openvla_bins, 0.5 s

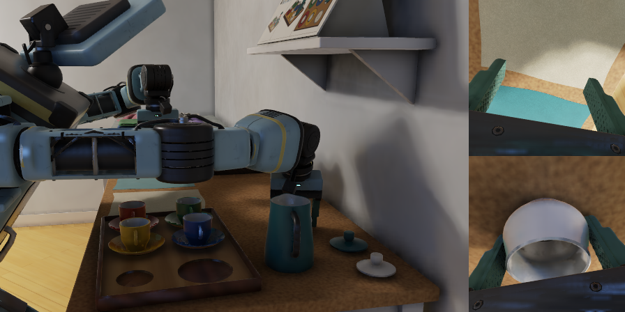R 137 148 1051, 1 90 44, -100 -2 6, 79. L -210 -9 1281, 0 98 20, -98 4 -19, 86. Base. Camera 378, 0 -98 -20

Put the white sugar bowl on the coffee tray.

124 115 124 128 128 128 170 128 128 128 128 128 128 199 128 128 128
